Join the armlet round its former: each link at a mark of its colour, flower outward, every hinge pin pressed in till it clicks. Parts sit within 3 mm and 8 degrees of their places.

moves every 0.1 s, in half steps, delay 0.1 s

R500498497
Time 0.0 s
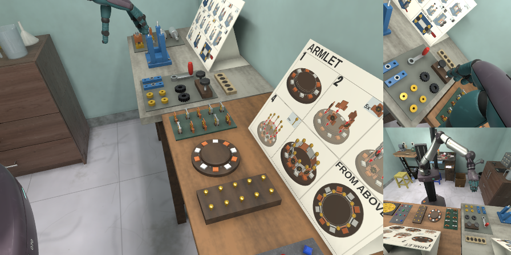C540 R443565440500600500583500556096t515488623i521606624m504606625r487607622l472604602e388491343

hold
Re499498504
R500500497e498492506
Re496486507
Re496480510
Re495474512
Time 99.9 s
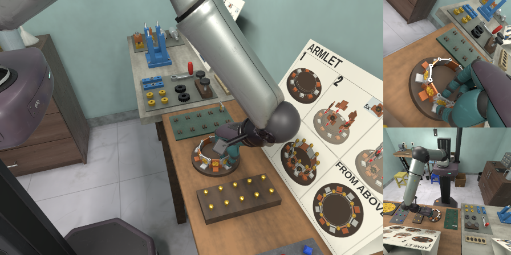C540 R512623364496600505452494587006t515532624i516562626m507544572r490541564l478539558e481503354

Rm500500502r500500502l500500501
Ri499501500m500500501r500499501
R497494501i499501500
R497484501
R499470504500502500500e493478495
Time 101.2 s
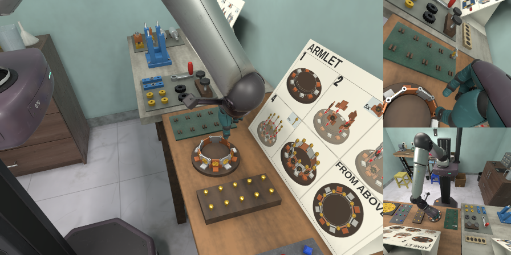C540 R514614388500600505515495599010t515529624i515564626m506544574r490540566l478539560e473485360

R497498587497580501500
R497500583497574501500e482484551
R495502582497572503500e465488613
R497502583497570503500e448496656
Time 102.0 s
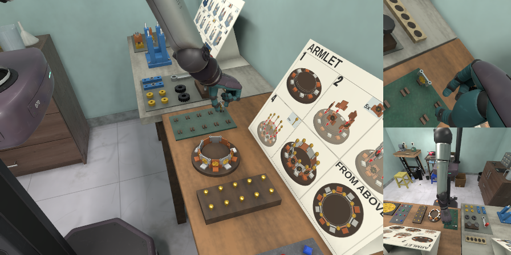C540 R514616416499600501585501553010t515529624i515564626m506544574r490540566l478539560e457484396

R501510567499552497500
R502502538499530497500
hold
hold
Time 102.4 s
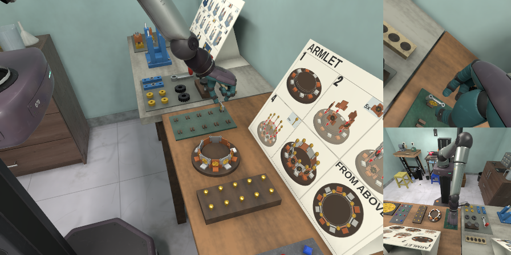C540 R515618427499600500596501526010t515529624i515564626m506544574r490540566l478539560e446489412

hold
hold
R498498499
R498502499
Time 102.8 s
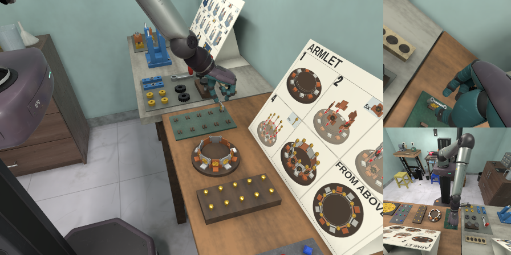C540 R515618427500600500597500525010t515529624i515564626m506544574r490540566l478539560e445490413

R499510497
R499520497501500498500
R500526496
R500528496
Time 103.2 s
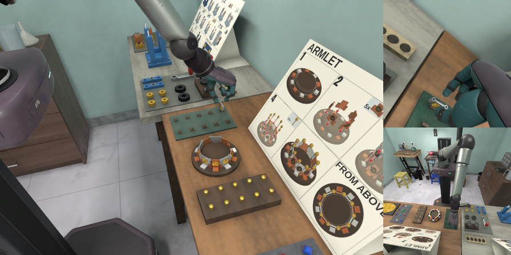C540 R515620427500600500597500525010t515529624i515564626m506544574r490540566l478539560e445492414

R501522498
R501516498
R499510497
Rt500505500i501494500
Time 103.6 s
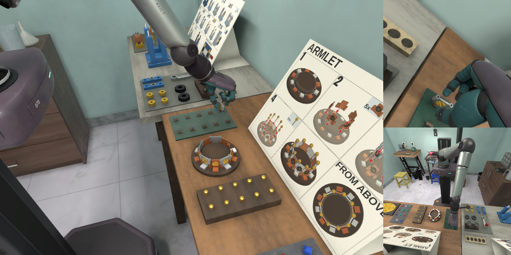C540 R515624427500600500597500525010t515529624i515564626m506544574r490540566l478539560e446495415

hold
Rt500505500i501494500
Rt500504500i501494500
Rt499504500i500494500
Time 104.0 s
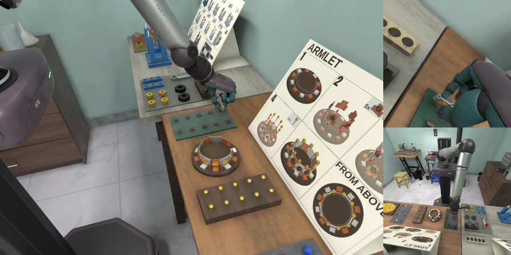C540 R515624427500600500597500525001t515535624i516558626m506544574r490540566l478539560e446496415

Rt499504500i500494499
Rt500504500i500495499
Rt501503499
Rt501507497i501492497m500500498r500500499l501500499
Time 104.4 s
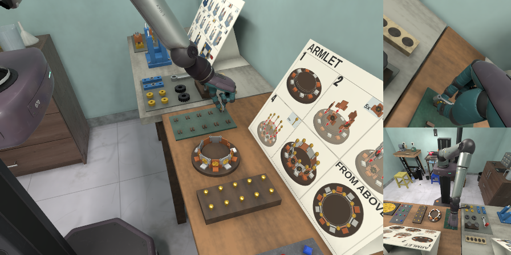C540 R515624427500600500597500525000t515537625i516554626m506544574r490540566l478539560e446495415

Rt501511496i502487495m500500497r500500497l501500497
R499494497m500500497
R499484497t501511496m500500497r500500497l501500497
R499466497500502500500m500500497r500500497
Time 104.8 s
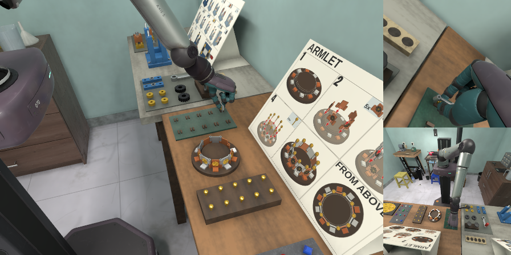C540 R515624427500600500597500525000t515538624i516553626m506544571r490540563l479539557e446495415

R499438493500510500500m500500497l500500498
R500424485500528500500m500500497r500500497l500500498
R500432468500558500500
R500452451501588498500m500500497r500501497l500501498
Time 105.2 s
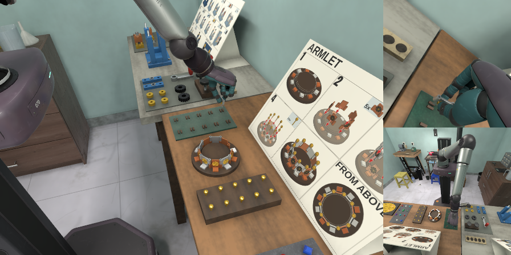C540 R515615425500600500599500517000t515538624i516553626m506544567r490540559l479539554e439489416

R503472439501612498500
R505484433501628496500m500500497l500501498e391616590
R506490431500636496500e427630568
R505494429498642495500m500501498r499501499l500501499e470622542
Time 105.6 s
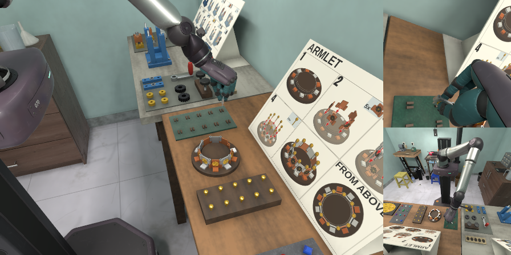C540 R516611415500600500590500457000t515538624i516553626m506544564r490541557l479541552e422503430

R503496428495642496500e517610517
R504498426495644496500
R503498423494644498500r500502499
R503500422496644500500
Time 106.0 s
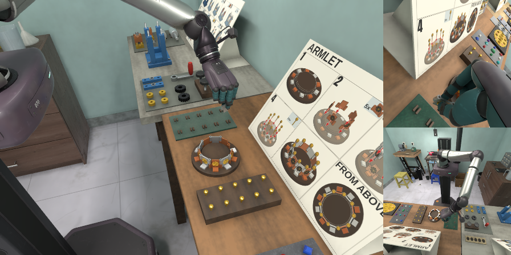C540 R517610404502600499533498406000t515538624i516553626m506545563r490541556l478541551e428518431

R504500420497642503500
R507500419497642503500
R507498419497642503500
R504498420497642503500e635528390
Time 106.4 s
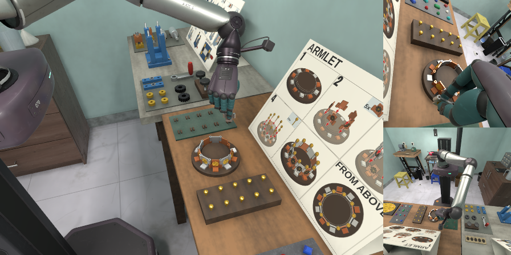C540 R518611392500600496456497410000t515538624i516553626m506545563r490543556l478542551e450524419

R503500422499636504500
R504506431500622504500
R503524445500596504500
R500538461500566504500
